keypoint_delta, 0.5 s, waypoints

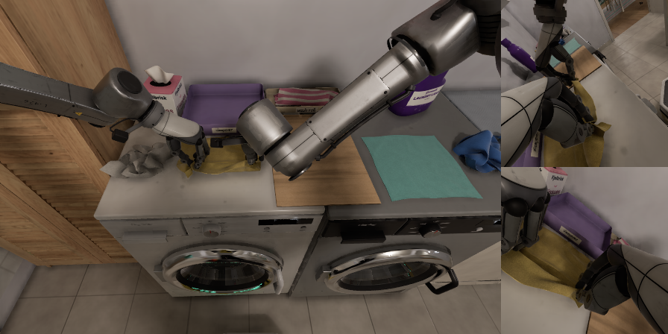R 3 476 439, 0 100 1, -2 -1 100, 0, tips 18 46 132, 25 60 134, 6 59 134, -11 56 132. L -152 476 430, 2 100 0, -100 2 -5, 0, tips 18 -44 133, 24 -59 135, 6 -58 134, -11 -55 132. Base. Head 0 49. Camera 548, 0 76 66, 100 0 0

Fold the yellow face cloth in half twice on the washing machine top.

R500530460500500496500500504t501512495i498491497m500498499r500500500 L499530460502500500502500500t501486494i498511496m500503499r500499500 B501499500
